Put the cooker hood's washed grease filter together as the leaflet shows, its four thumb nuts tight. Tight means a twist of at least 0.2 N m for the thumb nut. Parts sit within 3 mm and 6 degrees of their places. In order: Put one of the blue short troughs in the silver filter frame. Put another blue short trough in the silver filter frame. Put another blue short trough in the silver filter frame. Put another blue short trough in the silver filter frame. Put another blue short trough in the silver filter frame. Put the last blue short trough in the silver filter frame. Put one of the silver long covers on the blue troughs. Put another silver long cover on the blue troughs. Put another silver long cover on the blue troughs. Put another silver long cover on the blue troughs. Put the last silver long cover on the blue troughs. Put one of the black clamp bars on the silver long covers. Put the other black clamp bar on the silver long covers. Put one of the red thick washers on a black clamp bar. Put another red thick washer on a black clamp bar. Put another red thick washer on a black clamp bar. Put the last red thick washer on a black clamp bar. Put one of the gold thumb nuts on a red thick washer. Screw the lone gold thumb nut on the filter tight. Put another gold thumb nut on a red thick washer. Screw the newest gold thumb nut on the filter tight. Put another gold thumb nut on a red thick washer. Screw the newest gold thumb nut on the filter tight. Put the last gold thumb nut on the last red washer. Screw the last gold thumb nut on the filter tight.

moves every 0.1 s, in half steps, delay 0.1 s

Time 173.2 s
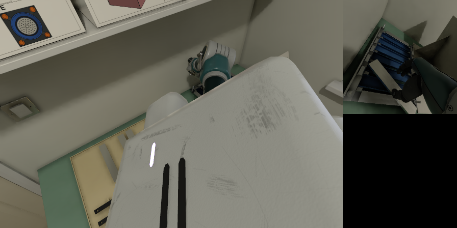C549 R542679452499600500595501532044t515518624i524577625m506578625r490540566l479539559e529579376

R496504486500532498500
R496504486500532498500
R496508486500528500500
R496512486500522500500
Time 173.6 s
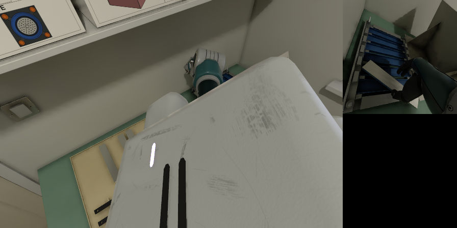C549 R542681451500600500600500508045t515516624i524577625m506577625r490540566l479540559e523585377

R498514488
R498512490
R500504492
R500498492
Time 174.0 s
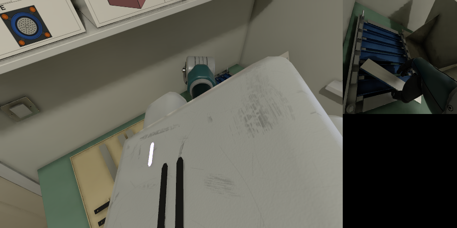C549 R541684450500600500600500501045t515516624i524577625m506577625r490540566l479540559e517590377

hold
hold
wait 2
R500492488
hold
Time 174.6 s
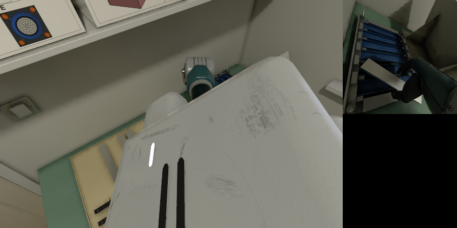C549 R541684450500600500600500502045t515516624i524577625m506577625r490540566l479540559e516591377

hold
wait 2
R500496492
hold
R500500492
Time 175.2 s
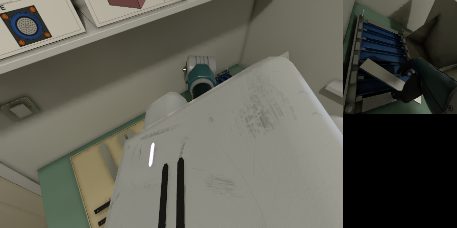C549 R541684450500600500600500501045t515516624i524577625m506577625r490540566l479540559e517590378

R500504490
R500506490
R500506490502502500500
R500506490
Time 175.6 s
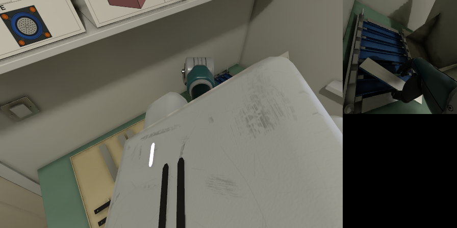C549 R542686449500600500600500502045t515516624i524577625m506577625r490540566l479540559e516591377

R500506490
R500502492500500498500
hold
hold
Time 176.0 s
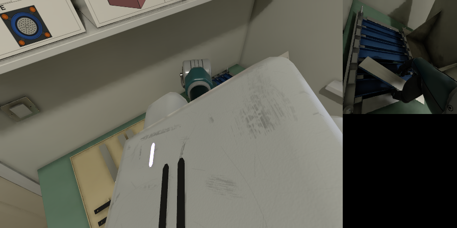C549 R542688449500600500600500501045t515516624i524577625m506577625r490540566l479540559e514594377

hold
Rt500504500i500497500m500497500
Rt500509500i500491500m500491500
Rt500512500i500489500m500488500
Rt500502500i500499500m500499500r500500499
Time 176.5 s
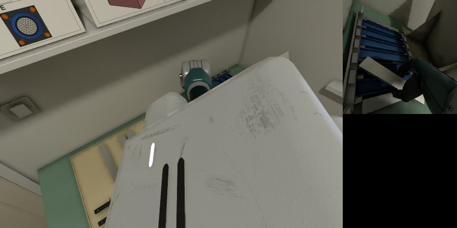C549 R542688449500600500600500501034t515522624i524571625m506572625r490540566l479540559e514594377

Rt500507499i500498500m500498499r500500498l500500499
Rt501514497i499496499m500496498r500500497l500500497
Rt501516496i499493499m500493498r500500497
Ri499493498r500500497l500500497
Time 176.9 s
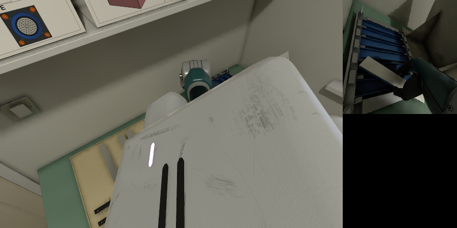C549 R542688449500600500600500501030t515525624i524570625m506570625r490540564l479540557e514594377

Rt501516496i499490498m500490497r500500497
Rr500500497l500501498
Rr500500497l501501498
hold
Rr500501497l500501498
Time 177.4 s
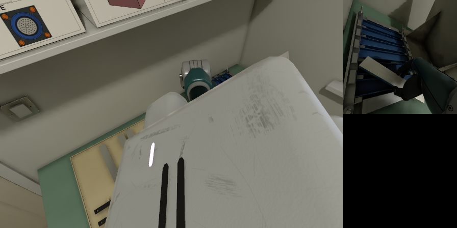C549 R542688449501600500600499501029t515525624i524569625m507569625r490540560l479541554e514594377

R500492492
R500484490
R500474490t502517496i499492498r500501499l500501498
R500460490
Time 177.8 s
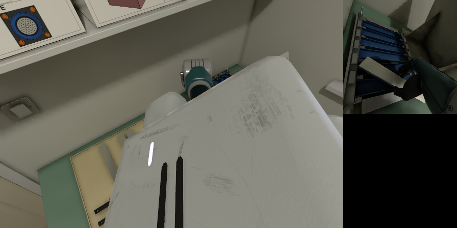C549 R542686449501600500600499501029t515525624i524569625m507569625r490541557l479541552e515593377

R502450490
R502450490500496500500m499492498r500501499
R502458494500490500500
R502476500500480502500e510478498
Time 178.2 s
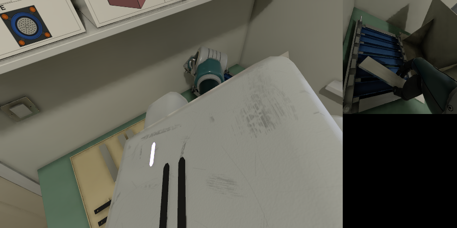C549 R542677449501600500600499503029t515525624i524569625m506569625r490542556l478542551e524584377

R504490504500472502500
R506496504500468500500
R506496504500466500500
R508496504500466500500
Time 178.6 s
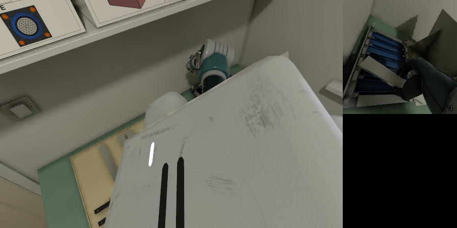C549 R543676451500600500597500523029t515525624i523569625m506569625r490542556l478542551e528578376

R508498504500466500500
R508498504500466500500
R506500504500468500500
R506506504502474500500
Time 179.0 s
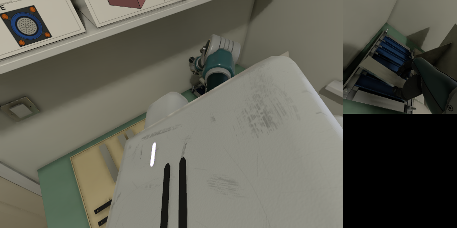C549 R545676452500600500588500547029t515525624i523569625m506569625r490542556l478542551e532574375

R504518502502482500500
R500532498
R496538498500498500500
R496530498
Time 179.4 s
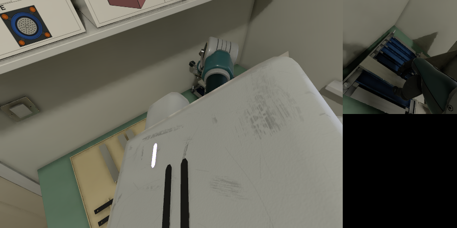C549 R546681453500600500583500556029t515525624i523569625m506569625r490542556l478542551e531576376

R498516496
R500504494
hold
hold
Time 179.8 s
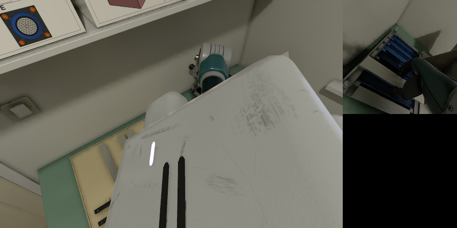C549 R546685454500600500583500557029t515525624i523569625m506569625r490542556l478542551e527580377

hold
hold
R498498496
R498500496
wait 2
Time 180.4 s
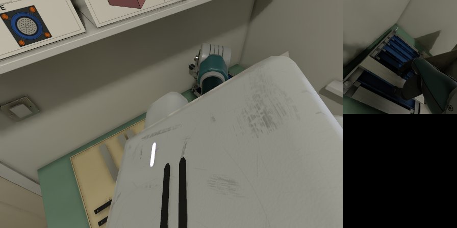C549 R546685454500600500583500556029t515525624i523569625m506569625r490542556l478542551e527580377

hold
R500498494500498500500t500517495r499501500
R500500494500494500500
hold
hold
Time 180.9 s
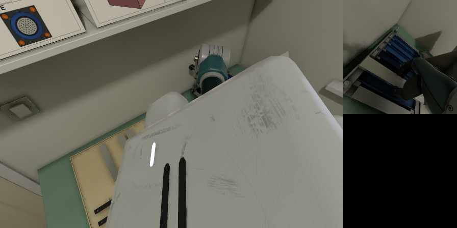C549 R546686454500600500581500558029t515525624i523569625m506569625r490543556l478542551e527581377

hold
R498496496
R496498496502502500500
hold
R496500494
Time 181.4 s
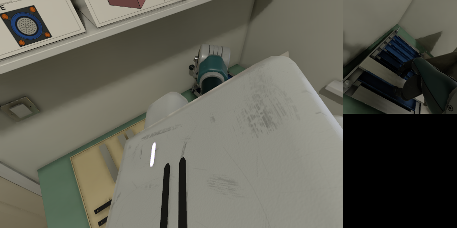C549 R546686455500600501581500558029t514525624i523569625m506569625r490543556l478542551e527581377

R498500494e480512502
R498502492e482510502
hold
R500500494
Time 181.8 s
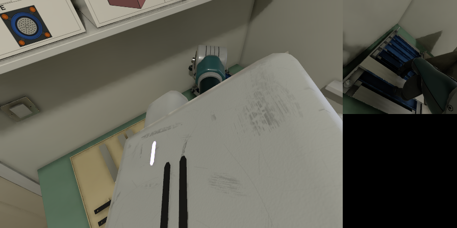C549 R546687454500600501582500558029t515525624i523569625m506569625r490543556l478542551e525581377

R500500494
R498502494
hold
hold
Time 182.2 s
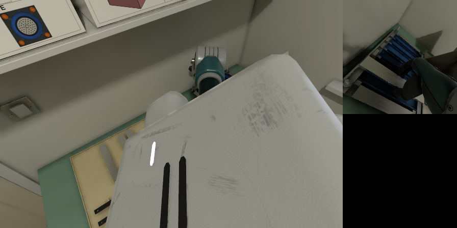C549 R546688454500600501582500558029t515526624i523569625m506569625r490543556l478542551e524582377

hold
Rt501508498i500496499m500496499
Rt499500500i500499500m500499500
R498498494t500499500i500501500m500501500
Rt500499500i500502500m500502500
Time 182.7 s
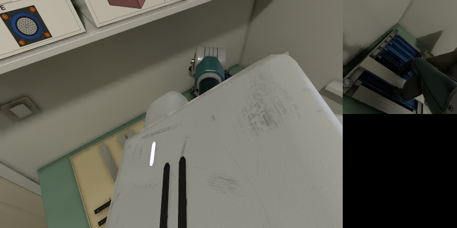C549 R546688454500600501582500558031t515524624i524570625m506570626r490543556l478542551e524582377

Rt500499500i500503500m500503500
Rt500498500i500503500m500503500
Ri500501500m500502500
Rt500498500r500499502l500499501
Rr500498504l501497503
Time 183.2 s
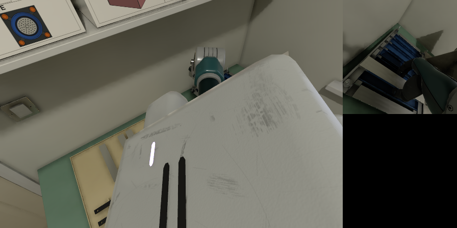C549 R546688454500600501581500558037t515522624i524573625m506574626r490543556l478542551e524582377

R500494494r500499503l500498504
Rr500499506l501498506
hold
Rr500499505l500500504
